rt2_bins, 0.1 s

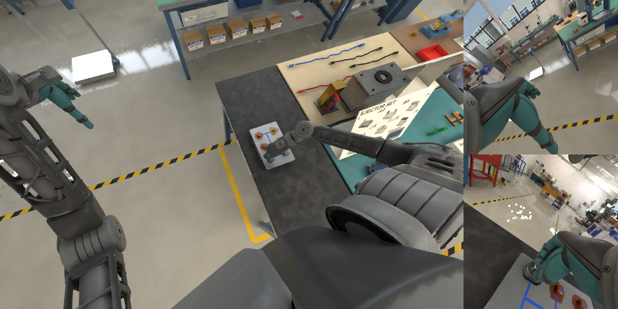R 274 -334 74, 0 9 -100, 25 96 9, 9, tips 15 33 124, 24 57 125, 6 57 125, -10 43 56. L 642 154 478, 0 0 -100, -100 0 0, 96, tips 15 12 123, 21 -106 124, 4 -106 125, -13 -107 122. Base. Camera 202 -31 835, 25 -18 -95, -59 -81 0

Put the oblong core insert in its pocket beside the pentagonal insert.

0 128 128 128 128 128 129 255 128 128 128 128 128 128 128 128 128 128 128 128 128 128 128 128 128 128 0 128 128 128 128 128 128 128 128 128 128 128 128 128 128 128
